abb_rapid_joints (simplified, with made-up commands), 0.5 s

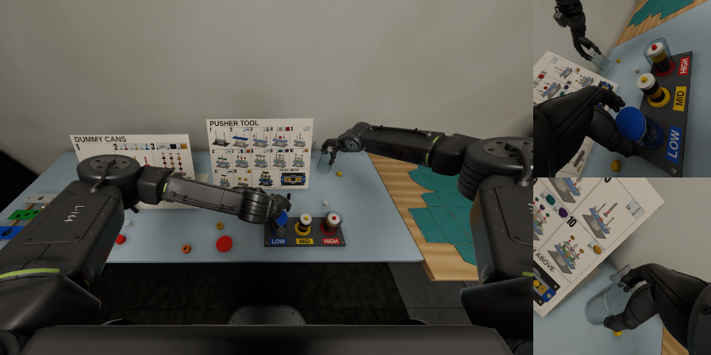R joints 90 40 -116 72 73 -32 39, 667 -253 141, 1 0 -100, 99 15 1, 52, tips 13 6 105, 20 70 105, 5 70 105, -9 35 47, -18 35 43. L joints 76 24 -107 117 32 -59 72, 414 -43 111, 0 0 -100, -77 64 0, 66, tips 12 0 105, 21 -78 106, 5 -77 106, -8 -36 47, -18 -34 43. Torso joints 837. Base. Head 0 50. Camera 133 -1 652, 64 0 -77, 0 -100 0
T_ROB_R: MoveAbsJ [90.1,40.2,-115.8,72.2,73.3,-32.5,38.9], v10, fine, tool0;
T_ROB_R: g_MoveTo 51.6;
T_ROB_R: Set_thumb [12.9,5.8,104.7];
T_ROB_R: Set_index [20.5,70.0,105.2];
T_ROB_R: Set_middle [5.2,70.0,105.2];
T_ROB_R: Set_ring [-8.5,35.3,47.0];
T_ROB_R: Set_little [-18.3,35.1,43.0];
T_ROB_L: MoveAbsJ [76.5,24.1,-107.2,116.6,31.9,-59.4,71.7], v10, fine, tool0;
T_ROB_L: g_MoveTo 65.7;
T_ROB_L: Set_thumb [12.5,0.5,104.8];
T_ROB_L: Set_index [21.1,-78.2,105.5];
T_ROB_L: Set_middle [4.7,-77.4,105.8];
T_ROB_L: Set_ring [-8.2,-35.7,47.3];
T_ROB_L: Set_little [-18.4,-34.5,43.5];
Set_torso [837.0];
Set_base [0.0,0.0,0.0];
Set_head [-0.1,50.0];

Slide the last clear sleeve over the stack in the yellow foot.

T_ROB_R: MoveAbsJ [99.1,54.0,-118.2,106.8,62.2,-37.6,44.1], v300, fine, tool0;
T_ROB_R: g_MoveTo 37.2;
T_ROB_R: Set_thumb [13.9,21.9,103.7];
T_ROB_R: Set_index [19.8,62.8,105.4];
T_ROB_R: Set_middle [5.2,62.6,104.1];
T_ROB_R: Set_ring [-8.6,35.4,46.7];
T_ROB_R: Set_little [-18.0,35.2,43.1];
T_ROB_L: MoveAbsJ [80.1,32.2,-105.9,125.4,33.8,-64.8,75.9], v100, fine, tool0;
T_ROB_L: g_MoveTo 72.3;
T_ROB_L: Set_thumb [12.6,2.9,104.8];
T_ROB_L: Set_index [20.5,-81.7,105.3];
T_ROB_L: Set_middle [5.7,-82.1,105.7];
T_ROB_L: Set_ring [-8.1,-34.2,54.5];
T_ROB_L: Set_little [-18.3,-33.3,47.0];
Set_torso [836.2];
Set_base [-0.1,-0.3,0.0];
